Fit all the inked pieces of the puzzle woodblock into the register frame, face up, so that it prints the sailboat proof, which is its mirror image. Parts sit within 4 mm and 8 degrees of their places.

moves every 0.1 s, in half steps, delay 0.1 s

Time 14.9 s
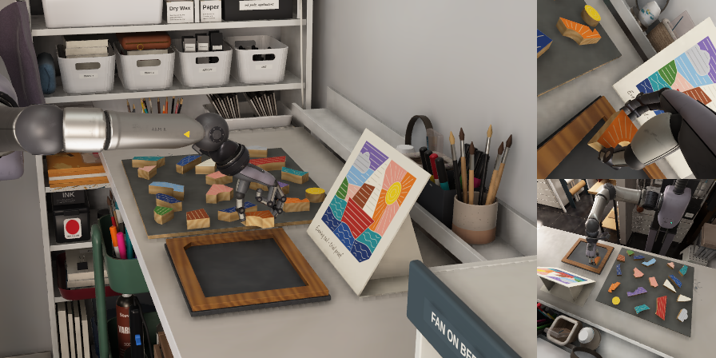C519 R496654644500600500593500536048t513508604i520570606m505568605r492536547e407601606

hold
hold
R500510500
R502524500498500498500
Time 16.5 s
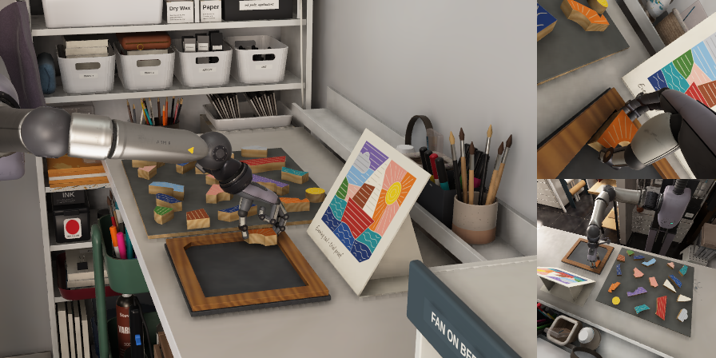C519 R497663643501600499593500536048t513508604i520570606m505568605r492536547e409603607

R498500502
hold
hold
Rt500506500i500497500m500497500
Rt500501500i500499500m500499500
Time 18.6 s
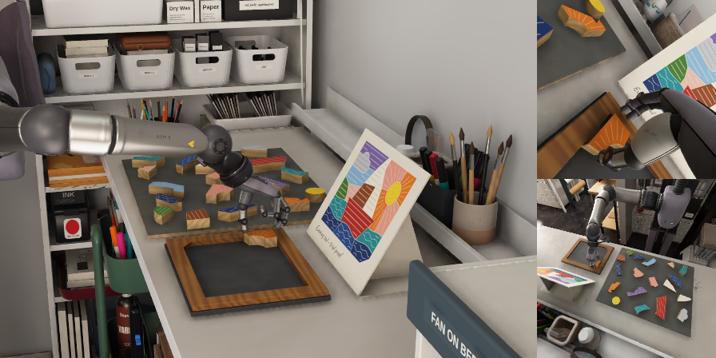C519 R498658644501600499593500536053t513506605i520573606m505572605r492534555e408602607

R531452572500514500500t500505500i500496500m500496500r500500499
R546464611500522500500t500498500i500499500m500501500r500500501
R560480639500526500500e577454612
R569490656502530500500i500501500e584466637
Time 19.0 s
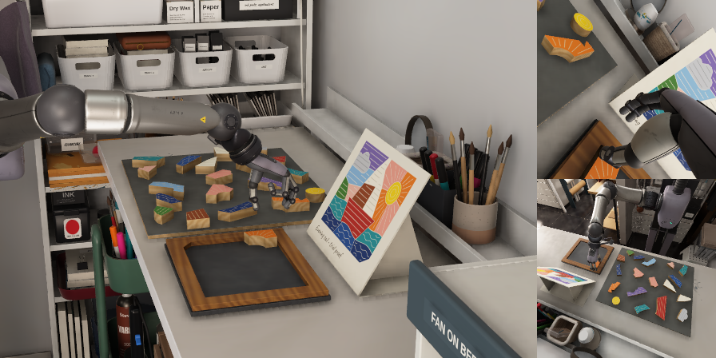C519 R503651656500600499596500528048t513510605i520570606m505570606r492534555e414595614

R572498663502530500500e583484656
R572498665502532500500e575504671
R570500666500532498500e565526683
R565502656500530498500
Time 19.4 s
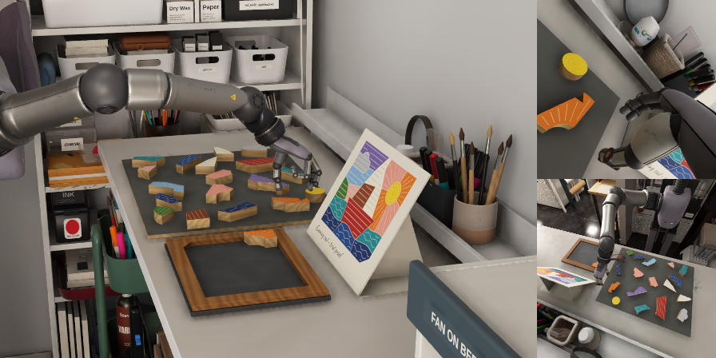C519 R516651681499600499599501511051t513508605i520571606m505571605r492534556e427591638

R557506641502526498500
R542510609502520498500
R527512575502514498500
R514508542
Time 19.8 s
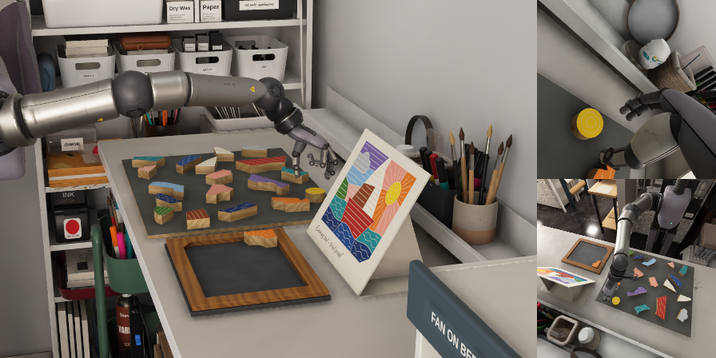C519 R525652702499600500600501497051t513508605i520571606m505571605r492534556e434600666

R505504520
hold
hold
hold
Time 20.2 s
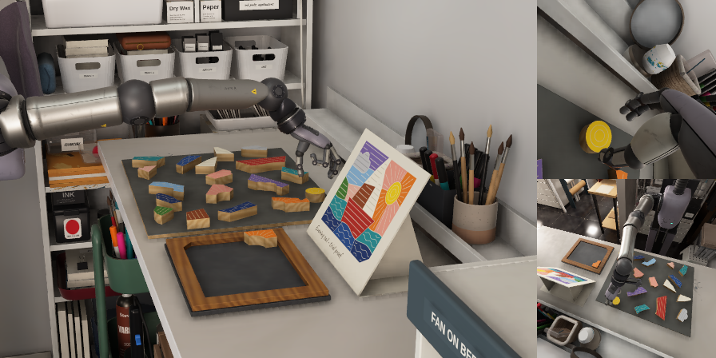C519 R526653706500600500600500495051t513508605i520571606m505571605r492534556e434607676

hold
R496514503
R496532503
R498542502
R498542502
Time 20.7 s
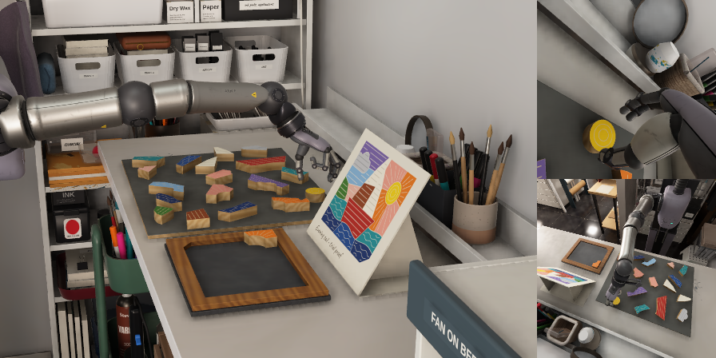C519 R526656706500600500600500495051t513508605i520571606m505571605r492534556e434607675

R498536502
R496528501
R496520501
R498514500
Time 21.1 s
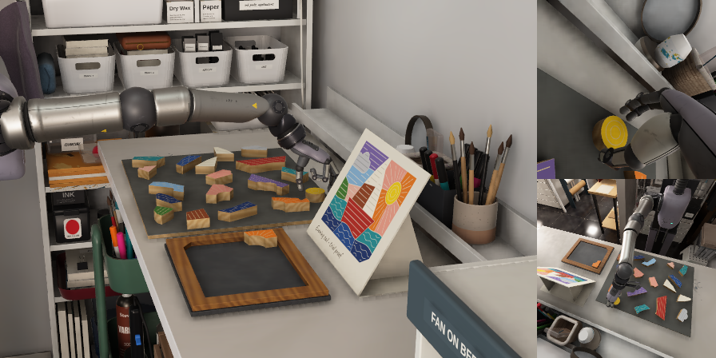C519 R526662706500600500600500495051t513508605i520571606m505571605r492534556e434611676

hold
hold
hold
hold
Rt500505500i500496500m500495500
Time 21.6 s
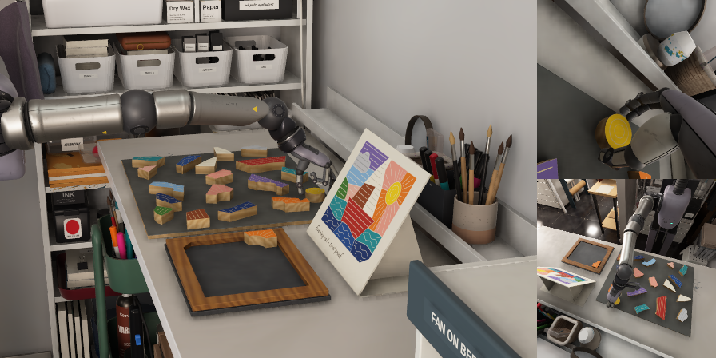C519 R526664706500600500600500495051t513508605i520571606m505571605r492534556e434612676

hold
Ri500496500m500495500
Rt500504500i500495500m500494500
Rt500504500i500495500m500495500
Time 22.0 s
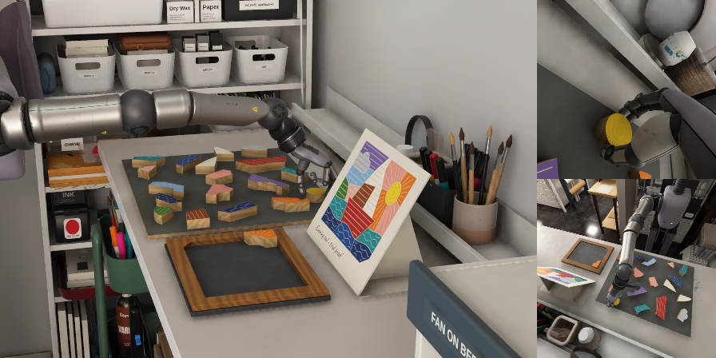C519 R526664706500600500600500495042t513512605i520567606m505566606r492534556e434612676

Rt500499500i500494500m500499500
R496498501t500502499i500499499m500498499
Rt500508499i500498499m500496499r500500498
Rt501513498i499497499m500495498
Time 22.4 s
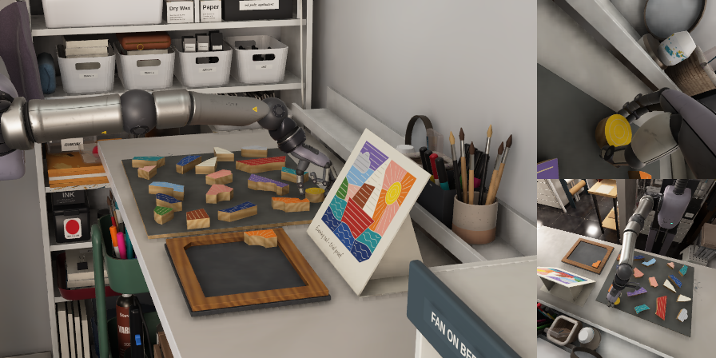C519 R526664706500600500600500495039t513511604i520563605m505564605r492534556e434612676

Rt501513498i499495499r500500497
R498492500i499494499m500494498
R498480502r500500498
R496468499r500500498
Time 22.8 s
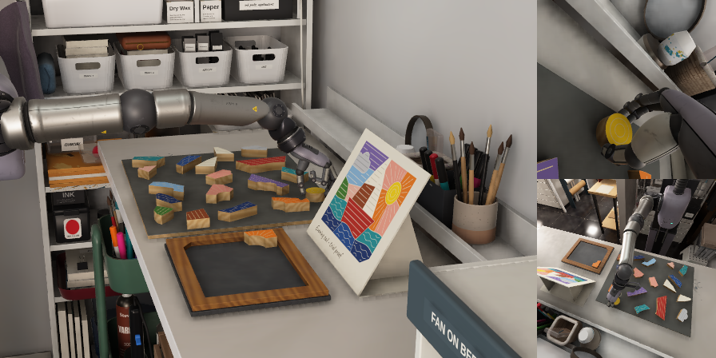C519 R526664706500600500600500495037t513514604i520564605m505564605r492534553e434611676

R493456493500502500500r500500498
R486452474500506500500
R475448449500512500500r500500498
R460456417500522500500e490410400
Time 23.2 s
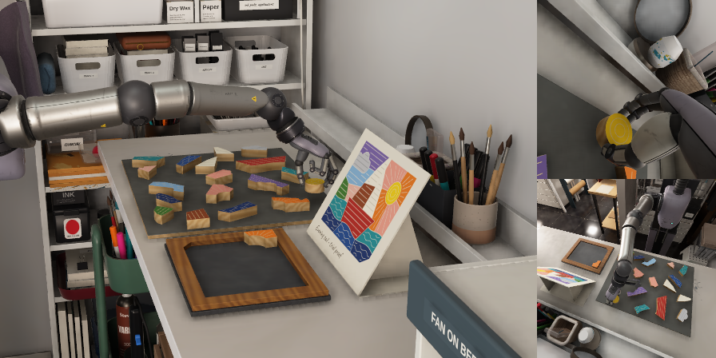C519 R526657704500600500600500493037t513514604i520564605m505564605r492534551e434607673

R445470385500530500500e477408382
R434484362500534500500m500494499r500501498e466416376
R428492353500536502500e458430379
R426496349500538502500e451442386
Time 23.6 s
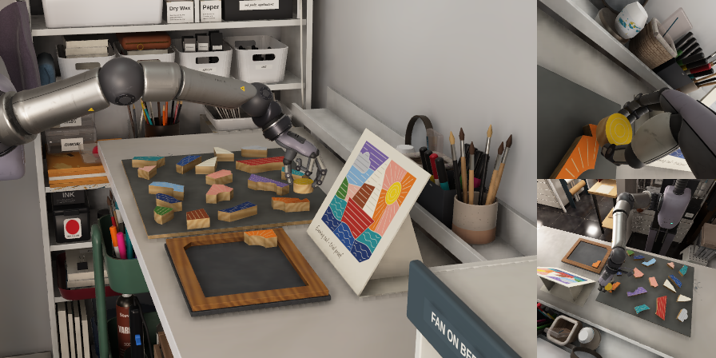C519 R518652685501600500597499477037t513514604i520564605m505564605r492534548e431592656

R426498349500540502500e448454392
R426502349500540502500r500501499e445466397
R426506349500540502500e443478401
R431510354498538502500e442488407
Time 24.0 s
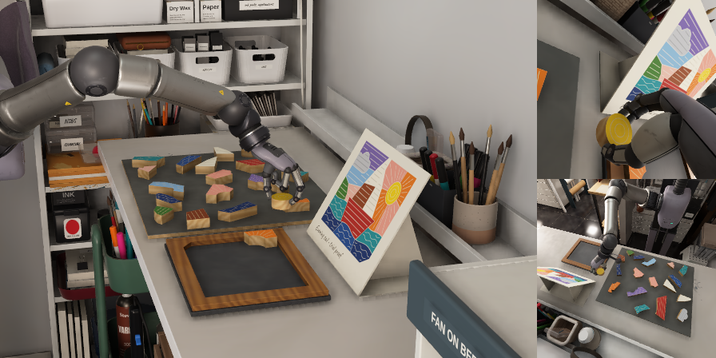C519 R506652661501600500590500456037t513514604i520564605m505564605r492535547e423583638

R436514366498534500500
R448514390498528500500
R460516421498520500500
R475512451500514502500
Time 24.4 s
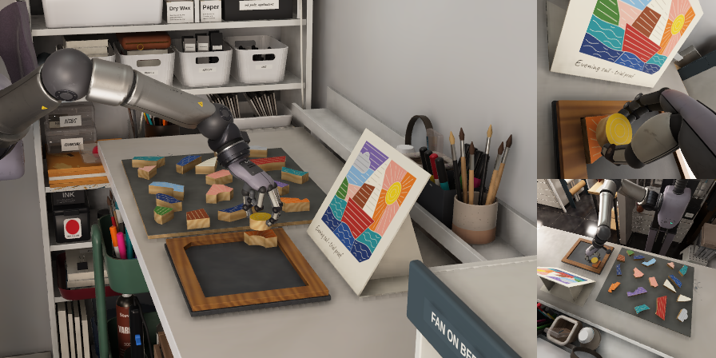C519 R497654640501600500581499441037t513514604i520564605m505564605r492536547e414582624

R486506476
hold
hold
R498498500498500500500
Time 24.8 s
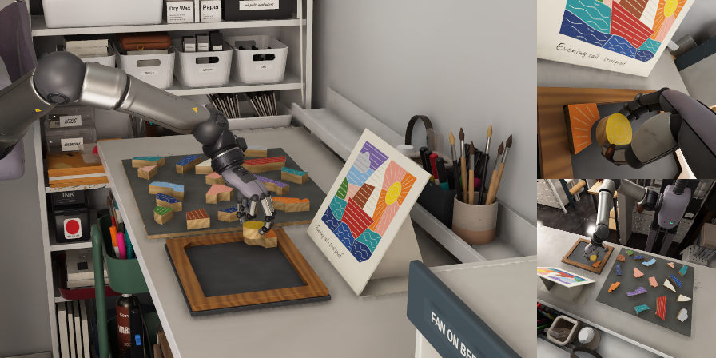C519 R494656635500600500578500437037t513514604i520564605m505564605r492536547e412582620

R498498500
R498500500
R496504501
R496508501500500498500
R496512501
